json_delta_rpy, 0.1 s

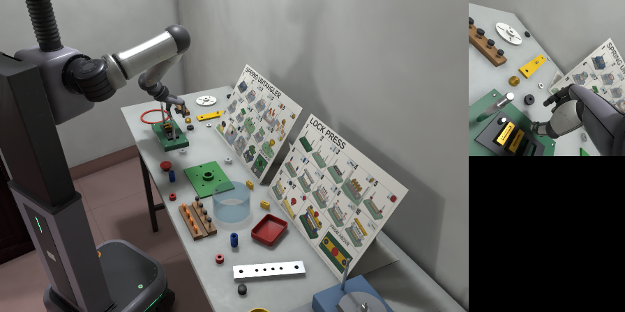R 458 -80 83, 2 -1 -100, 82 -57 2, 23, tips 13 14 105, 12 64 106, 5 37 62, -8 34 55. Base. Camera -580 -1142 887, 66 49 -57, 59 -81 -2

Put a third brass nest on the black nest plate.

{"arm": {"position": {"x": 16.0, "y": -16.1, "z": -0.9}, "rotation": {"roll": 0.1, "pitch": 0.1, "yaw": -3.8}}}
